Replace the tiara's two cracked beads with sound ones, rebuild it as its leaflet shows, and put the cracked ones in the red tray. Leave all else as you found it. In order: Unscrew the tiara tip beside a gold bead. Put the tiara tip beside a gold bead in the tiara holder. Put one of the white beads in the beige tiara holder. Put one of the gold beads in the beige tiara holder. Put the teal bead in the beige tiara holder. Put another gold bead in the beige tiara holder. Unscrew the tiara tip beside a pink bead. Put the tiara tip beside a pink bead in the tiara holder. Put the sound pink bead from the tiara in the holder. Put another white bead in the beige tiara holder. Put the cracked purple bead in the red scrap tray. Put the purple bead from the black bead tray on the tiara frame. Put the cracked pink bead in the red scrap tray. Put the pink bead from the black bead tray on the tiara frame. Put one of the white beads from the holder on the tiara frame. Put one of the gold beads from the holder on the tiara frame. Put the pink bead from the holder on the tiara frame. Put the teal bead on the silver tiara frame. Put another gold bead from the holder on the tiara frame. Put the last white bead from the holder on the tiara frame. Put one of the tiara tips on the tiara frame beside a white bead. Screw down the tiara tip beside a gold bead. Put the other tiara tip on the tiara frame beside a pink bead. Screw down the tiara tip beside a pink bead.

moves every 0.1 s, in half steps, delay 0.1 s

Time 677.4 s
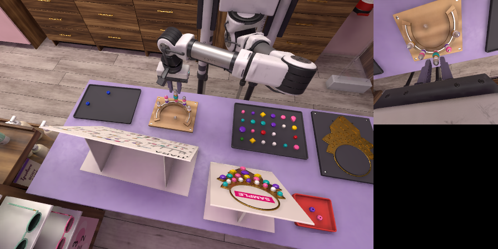C561 R486655376500600500400500509022e570600342

R500500500500386500500
R500500500500392500478e506460517
R500498500500422500500e501484507
R501500501500454500500e497514494
R501500499500480500500
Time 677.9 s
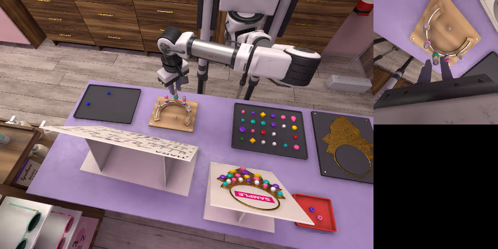C561 R486655376500600500427500432022e571595345

hold
R500500500
hold
hold
hold
R500500500500544500500e491528489
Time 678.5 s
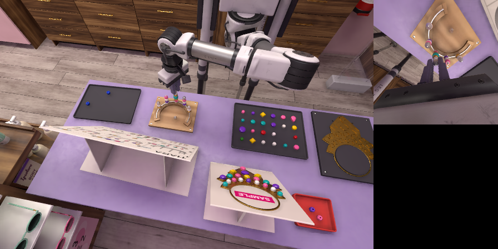C561 R486655376500600500431500428013e571597344

R499500499500590500500
R499500499500612500500
R500500500500614500500
R499500501500614500500e484556482
R499500501500614500500e486546486
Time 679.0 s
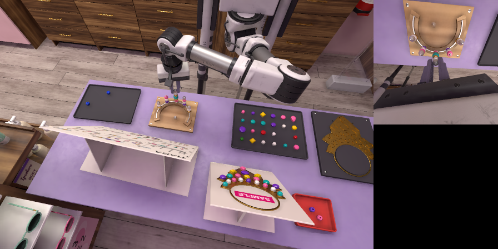C561 R486655376500600500400500499013e569606340

R499500501500612500500e493514496
R501500501500612500500
R501500501500612500500e501496501
R501500501500614500500
R500500500500614500500e503490503
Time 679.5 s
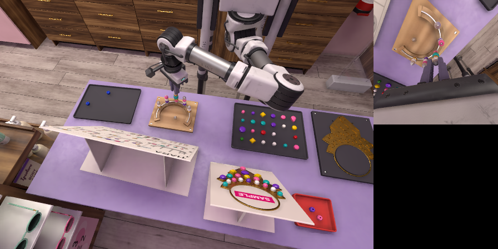C561 R486655376500600500444500583013e567612338

R500500500500614500500
R500500500500614500500e501488504
R500500500499614499500
R501500499499612499500e499494501
R501500499500612500500e500502500
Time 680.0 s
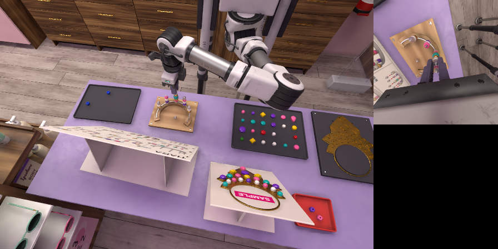C561 R486655376500600499540501592013e567612338

R501500499500612500500e503492503
R501500499500614500500e501498501
R500500497500614500500e503490503
R500500497500614500500e500500500
R500500497499612499500e497506497
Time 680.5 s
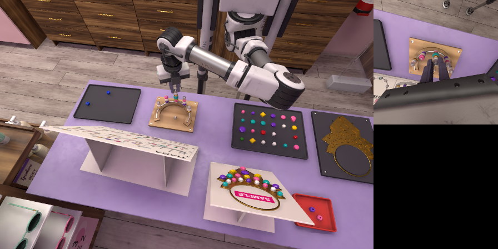C561 R486655376499600500599501516013e567611339

R500500497497612500500e497500500
R499500499500614500500e501500499
R499500499500614500500e501492501
R499500499500614500500
R499500499499612501500e499498501
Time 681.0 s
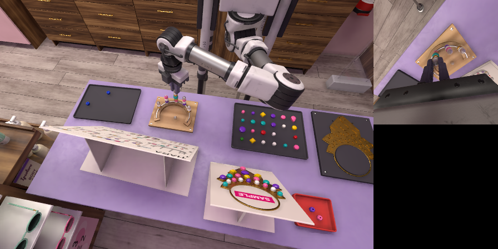C561 R486655376500600500567501426013e567611338

R497500500500612500500e499502499
R499500501500608500515
R499500501500580500509
R500500500499546501500
R500500500499520501500
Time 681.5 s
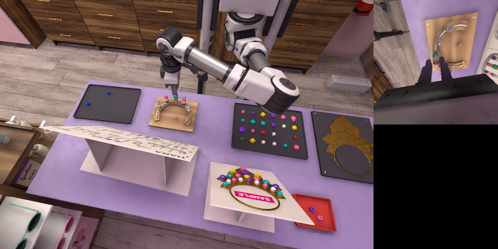C561 R485655376500600501489501401027e565615337

R500500500500506500500
hold
hold
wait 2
R500500500500456500500
R500500500500412500500
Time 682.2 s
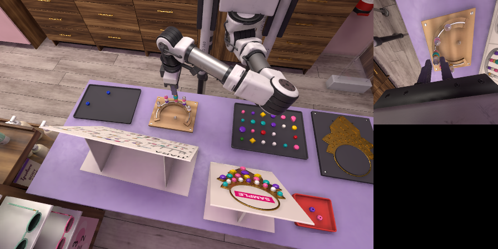C561 R486655376500600500484500401022e565616337

R500500500500388500500
R500500500500386500500
R501500499500386500500e517446517
R499500499500386500500
R500498500500388500500
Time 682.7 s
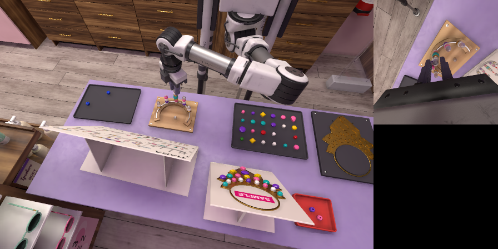C561 R486655376500600500567500425022e568605340

R500500500500388500500e509484506
R501498499501386501500e506496503
R499500499501386501500e501506499
R500498500500386500500e503494503
R501500501500388500500e500502500
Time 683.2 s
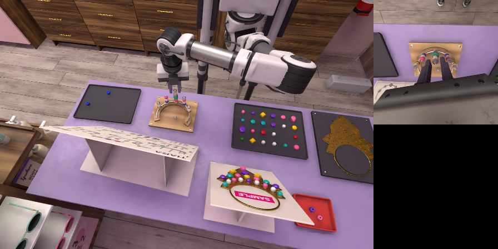C561 R486655375500600500599500516022e570599342

R503500500500388500500e501506499
R500500500500386500500e500502500
R500500500500386500500e500502500
R500500500500386500500e501496501
R500502500500388500500e500500500
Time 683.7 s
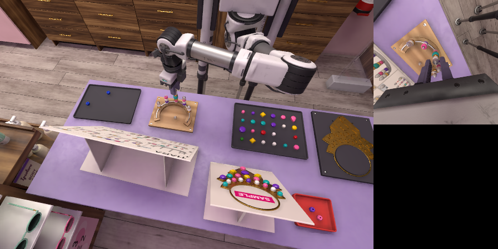C561 R486655376500600500540500592022e570599343

R500502500500386500500e500494503
R500500500500386500500e497508497
R501498499500386500500e503496503
R500500500500388500500e499504499
R500500500500388500500e496500501
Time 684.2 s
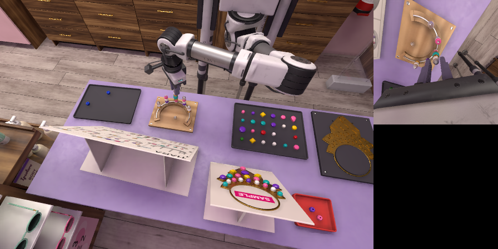C561 R486655376500600500445500583022e570599343

R497500500500386500500e494506497
R499500499500386500500e499496501
R500500500500386500500e497500500
R501500501500386500500e499492504
R501500501500388500500e499498501
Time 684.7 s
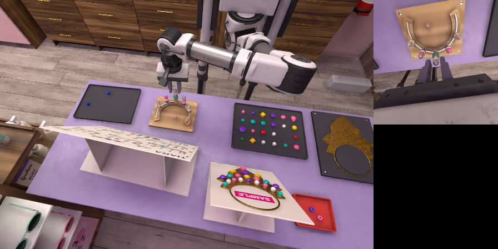C561 R486655376500600500400500499022e570599342

R500500500500394500478e501486507
R500500500500422500500
R500500500500454500500
R500500500500480500500
R500500500
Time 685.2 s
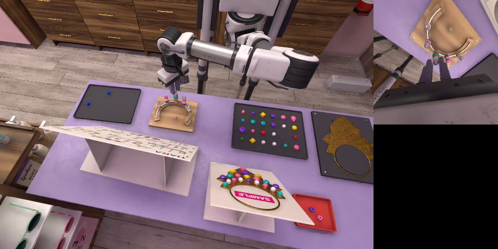C561 R486655376500600500429500430014e571596344

hold
hold
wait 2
R500500500500544500500
R500500500500588500500e488546480
R500500500500610500500
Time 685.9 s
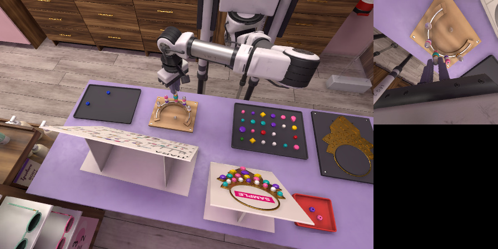C561 R486655376500600500424500435013e571596344

R499500499500612500500
R499500499500612500500e487552482
R500500500500612500500
R500500500500612500500e491530492
R500502500500612500500e497512497
